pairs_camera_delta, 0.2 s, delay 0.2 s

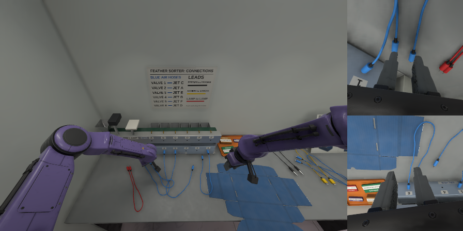R 275 248 563, -3 67 74, -98 11 -15, 30. L -174 309 768, -21 55 81, -82 35 -46, 27. Base. Head 0 38. Camera 785, 0 -79 -62

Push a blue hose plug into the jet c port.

R: position x=+0 y=+0 z=+0 | L: position x=-2 y=+8 z=+8 rotation rx=+0.2 ry=-0.5 rz=+0.2 | base forward=+0 left=+0 turn_left=+0.0 | head pan=-0.1 tilt=+0.0
